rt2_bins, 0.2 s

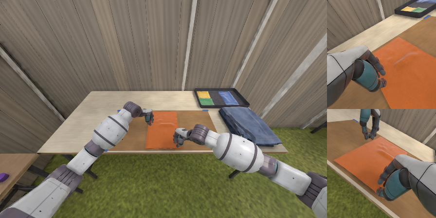R 529 -95 859, -12 18 -98, 97 25 -7, 10, tips 22 42 153, 30 73 154, 6 73 154. L 704 103 880, -10 -19 -98, -97 22 6, 10, tips 22 -43 153, 30 -73 154, 5 -73 154. Base. Head 0 42. Camera 121 0 1549, 74 0 -67, 0 -100 0

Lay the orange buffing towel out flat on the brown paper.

0 131 129 129 128 128 128 232 128 128 128 128 128 128 128 128 128 100 127 128 128 128 127 234 128 128 128 128 128 128 128 128 128 128 128 128 128 128
